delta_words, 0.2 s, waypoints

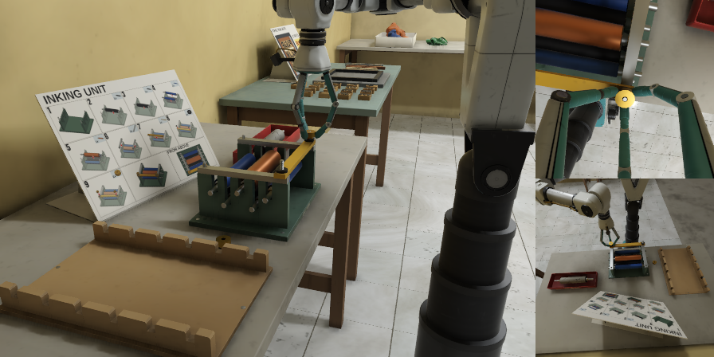R 98 304 1062, 0 100 0, 62 0 78, 23, tips 0 -18 199, 16 10 199, -15 8 200. Camera 457, 0 37 93, 100 0 0

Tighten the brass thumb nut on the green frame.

R left 1 up 1 cw 32 close 15t500520493i477488490m524484489
